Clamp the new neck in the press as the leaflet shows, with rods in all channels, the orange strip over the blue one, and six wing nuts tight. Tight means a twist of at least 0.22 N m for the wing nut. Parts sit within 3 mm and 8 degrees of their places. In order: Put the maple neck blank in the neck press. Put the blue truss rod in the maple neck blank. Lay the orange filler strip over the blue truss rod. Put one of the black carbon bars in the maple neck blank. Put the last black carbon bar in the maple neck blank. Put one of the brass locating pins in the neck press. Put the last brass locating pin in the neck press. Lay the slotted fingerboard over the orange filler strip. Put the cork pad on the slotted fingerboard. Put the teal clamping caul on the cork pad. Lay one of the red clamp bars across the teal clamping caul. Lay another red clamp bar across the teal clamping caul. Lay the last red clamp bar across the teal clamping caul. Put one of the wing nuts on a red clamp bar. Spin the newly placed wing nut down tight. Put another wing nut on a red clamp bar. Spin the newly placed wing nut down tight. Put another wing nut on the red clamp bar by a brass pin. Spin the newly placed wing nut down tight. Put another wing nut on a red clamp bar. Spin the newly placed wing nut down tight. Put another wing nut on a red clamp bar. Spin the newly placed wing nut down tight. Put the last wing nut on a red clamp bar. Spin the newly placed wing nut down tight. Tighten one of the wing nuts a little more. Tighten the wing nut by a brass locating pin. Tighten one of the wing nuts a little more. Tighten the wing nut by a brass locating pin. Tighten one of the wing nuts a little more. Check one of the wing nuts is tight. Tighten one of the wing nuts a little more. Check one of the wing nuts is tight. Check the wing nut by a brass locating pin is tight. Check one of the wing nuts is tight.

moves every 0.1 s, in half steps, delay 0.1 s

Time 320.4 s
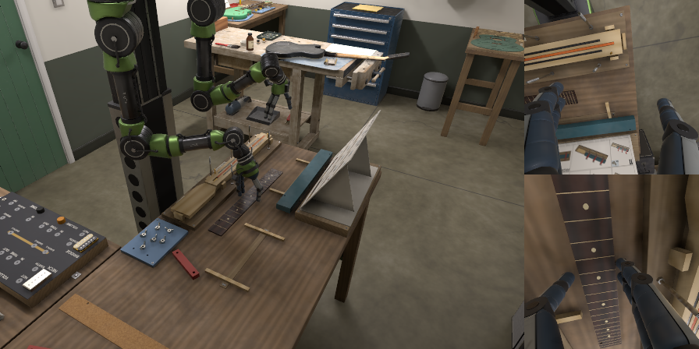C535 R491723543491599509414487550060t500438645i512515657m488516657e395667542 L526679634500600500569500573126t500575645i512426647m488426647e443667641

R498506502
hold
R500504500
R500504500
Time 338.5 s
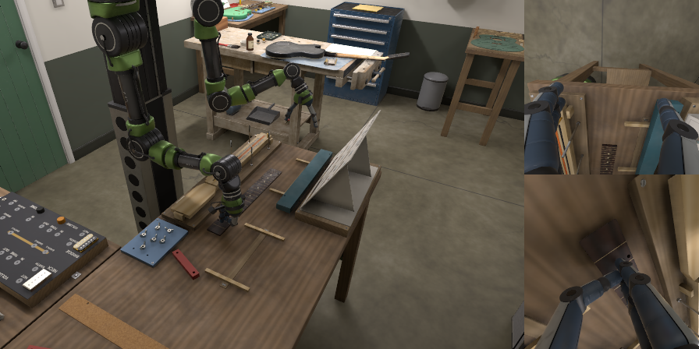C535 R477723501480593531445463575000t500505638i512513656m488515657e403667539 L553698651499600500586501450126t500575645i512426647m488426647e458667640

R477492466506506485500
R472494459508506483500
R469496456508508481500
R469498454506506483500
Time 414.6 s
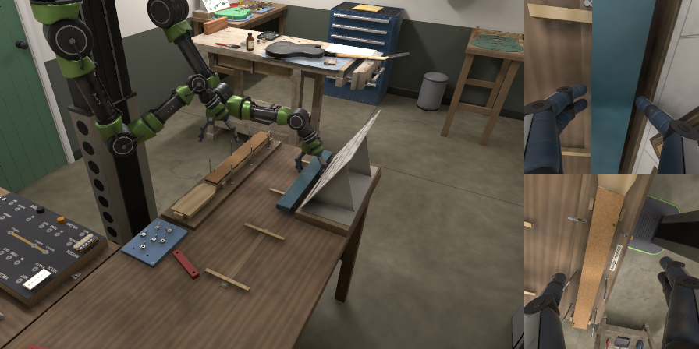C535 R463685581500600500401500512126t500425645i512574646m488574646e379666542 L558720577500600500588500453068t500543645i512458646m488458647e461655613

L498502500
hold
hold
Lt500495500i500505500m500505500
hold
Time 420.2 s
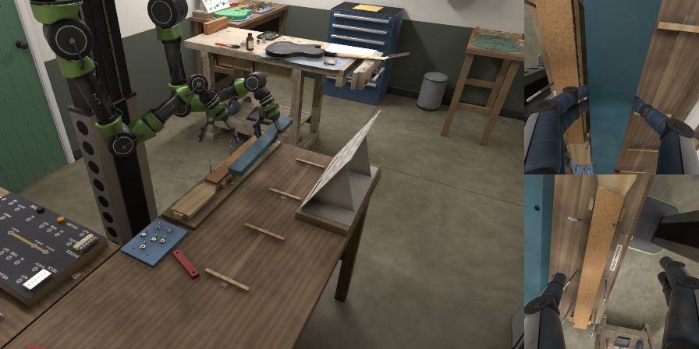C535 R463685581500600500401500512126t500425645i512574646m488574646e379666542 L511692598496600492588500452052t500534644i512466646m488466647e421667628

L435496522
L435496524
L437496525
L437496525
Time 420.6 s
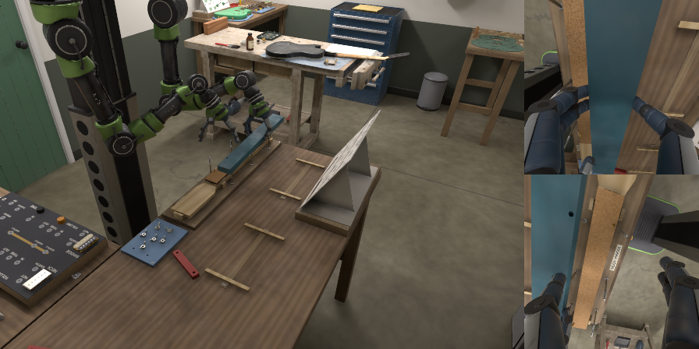C535 R463685581500600500401500512126t500425645i512574646m488574646e379666542 L501692602496600492588500452052t500534644i512466646m488466647e410667630

L439498525
L444506522
L450518519
L464532512502500500500
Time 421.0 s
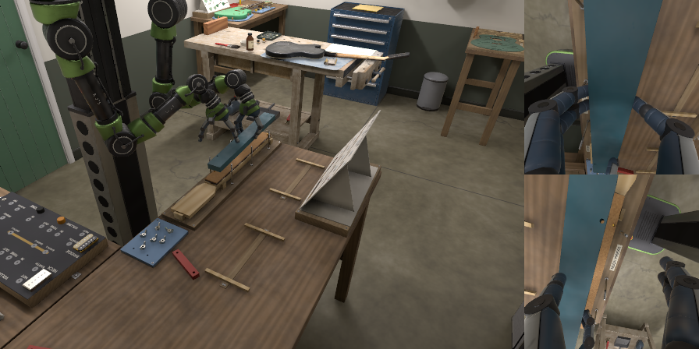C535 R463685581500600500401500512126t500425645i512574646m488574646e379666542 L491692606496600492588500452052t500534644i512466646m488466647e399666632

L480542506
L491540502502500498500
L496534501
L496520499
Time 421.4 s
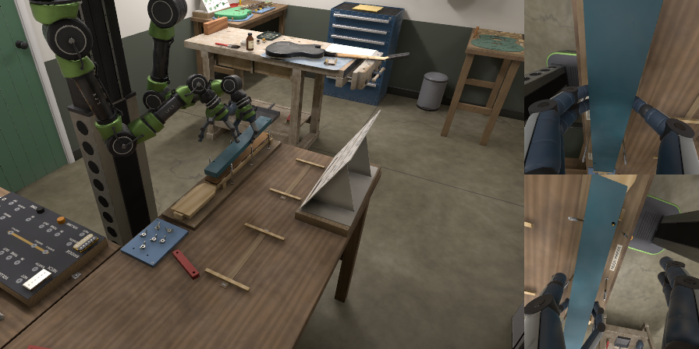C535 R463685581500600500401500512126t500425645i512574646m488574646e379666542 L488699607496600493588501452052t500534644i512466646m488466647e393665633

hold
hold
hold
L498496502
L498500502
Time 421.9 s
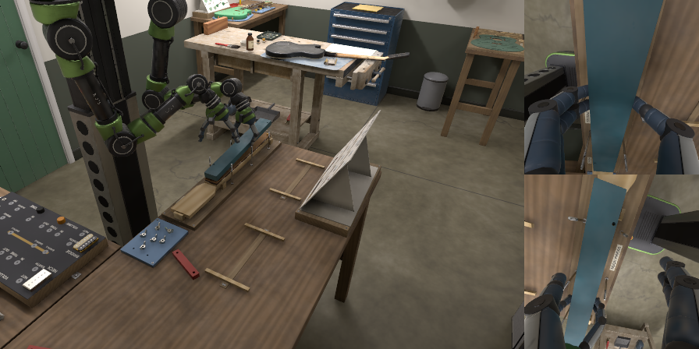C535 R463685581500600500401500512126t500425645i512574646m488574646e379666542 L488702607496600494588500452052t500534644i512466646m488466647e391664633

L498502502
L496504499498500502500
L496506499
L496508501496500501500
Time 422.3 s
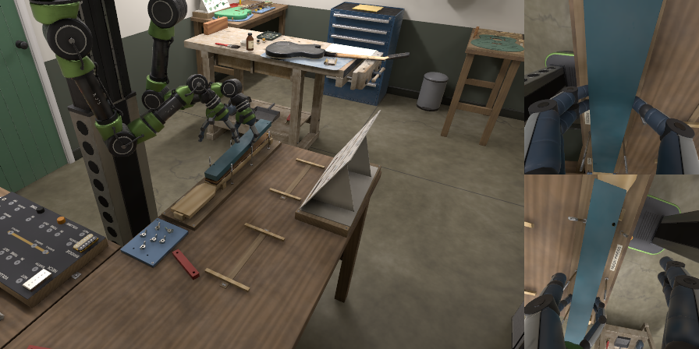C535 R464685581500600500401500512126t500425645i512574646m488574646e379666542 L488703607496600493588500452052t500534644i512466646m488466647e391664633

L498510502495500503500
L498510502495500503500
L498508502495500503500
L498506502493500503500
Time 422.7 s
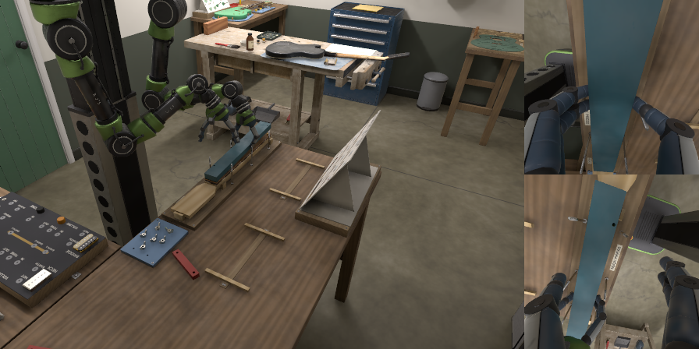C535 R463685581500600500401500512126t500425645i512574646m488574646e379666542 L488705607494599491588501452052t500534644i512466646m488466647e391664632

L500504502
L500504502496500501500
hold
L498500502498500502500
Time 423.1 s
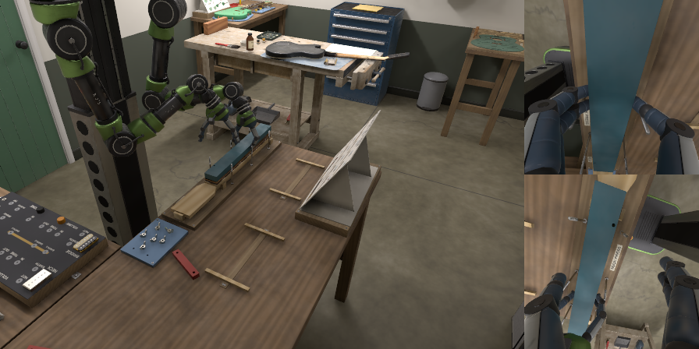C535 R463685581500600500401500512126t500425645i512574646m488574646e379666542 L488707608493599489588500452052t500534644i512466646m488466647e392664631

hold
hold
L496496499
hold
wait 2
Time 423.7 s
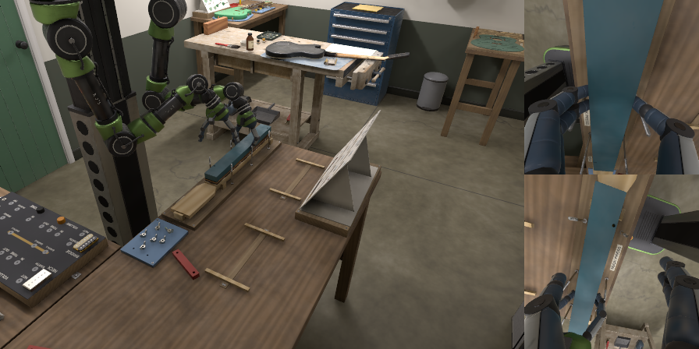C535 R463685581500600500401500512126t500425645i512574646m488574646e379666542 L488707608493599488588501452052t500534644i512466646m488466647e392664631

Lt500467489i500530491
hold
L498498498498500500500
hold
L498500500498500502500
L498500500496500501500
hold
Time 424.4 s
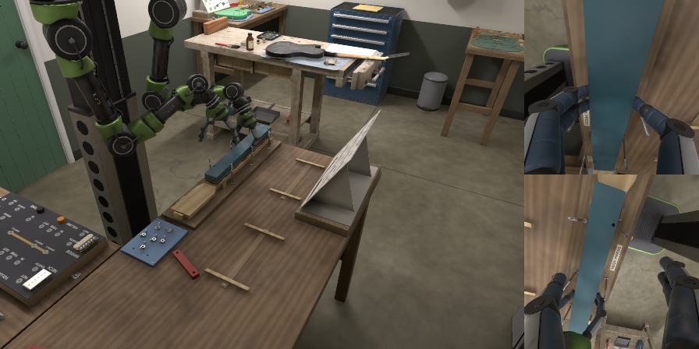C535 R463685581500600500401500512126t500425645i512574646m488574646e379666542 L488707607493599487588500452052t500534644i512466646m488466646e392664631

L498500500496500501500
L498500502
L498500502498500502500
hold
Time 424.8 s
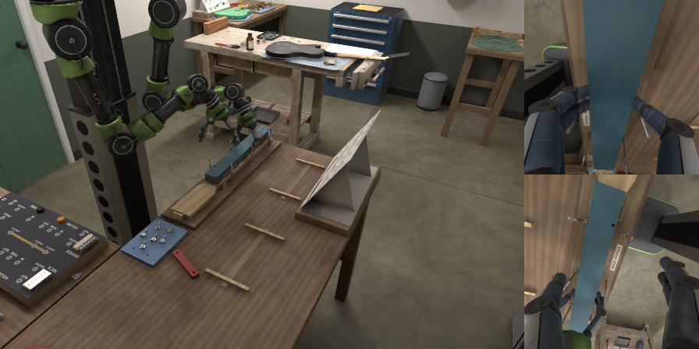C535 R463685581500600500401500512126t500425645i512574646m488574646e379666542 L489708608492599486588500452052t500534644i512466646m488466646e392664631

hold
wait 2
L496498499
hold
L497500497
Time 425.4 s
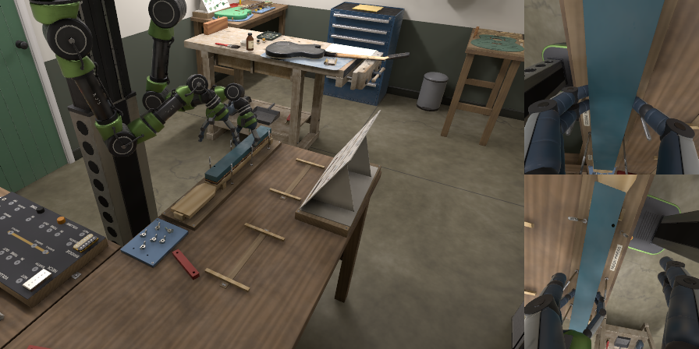C535 R463685581500600500401500512126t500425645i512574646m488574646e379666542 L489708608492599485588500452052t500534644i512466646m488466646e392665631

L498502498498500502500
hold
L498502500
L498502500
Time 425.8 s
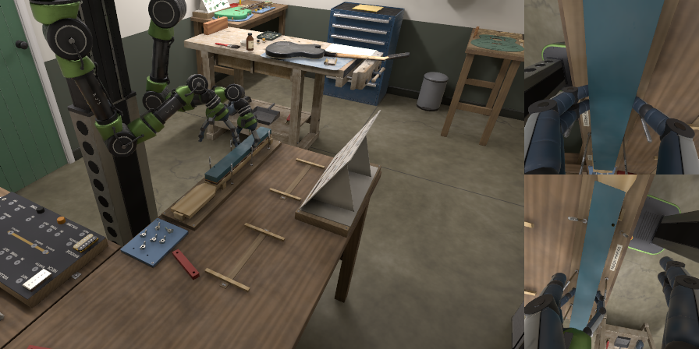C535 R463685581500600500401500512126t500425645i512574646m488574646e379666542 L489709607491598485588500452052t500534644i512466646m488466646e392665630

L498502502
L498504502
L498496500
Lt500468489i500528491m500529491
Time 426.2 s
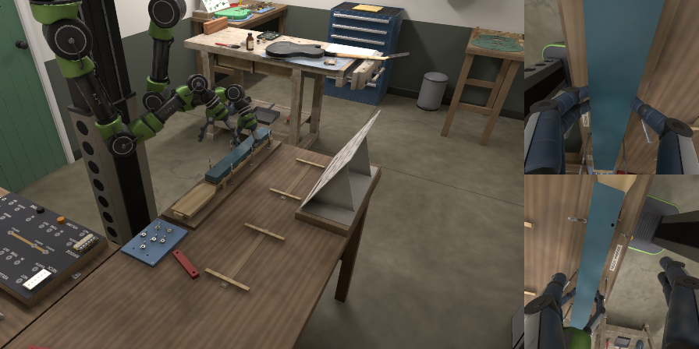C535 R463685581500600500401500512126t500425645i512574646m488574646e379666542 L489710607491598485588500452046t500532644i512469645m488469646e393665630

hold
hold
L496496499t500467487i500526493m500527492
hold
